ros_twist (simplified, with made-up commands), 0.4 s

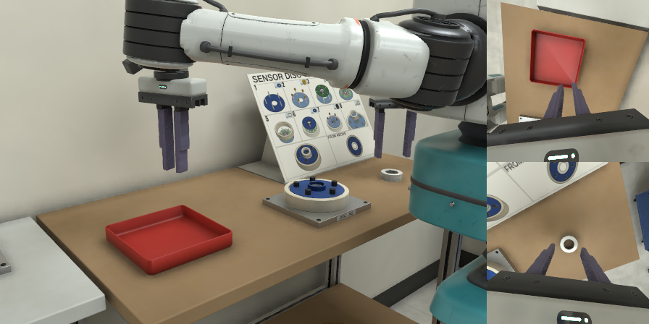R 406 -272 913, 0 0 -100, -54 -84 0, 66. L 500 319 973, 0 0 -100, 95 31 0, 22. Base. Camera -253 765 1236, 74 -61 -29, -63 -77 0

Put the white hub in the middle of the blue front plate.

right_twist: {linear: {x: -0.002, y: -0.007, z: -0.018}, angular: {x: 0.01, y: 0.00, z: 0.00}}
right_gripper: {position: 0.066}
left_twist: {linear: {x: 0.000, y: 0.000, z: 0.000}, angular: {x: 0.00, y: 0.00, z: 0.00}}
left_gripper: {position: 0.022}
cmd_vel: {linear: {x: 0.000, y: 0.000}, angular: {z: 0.000}}
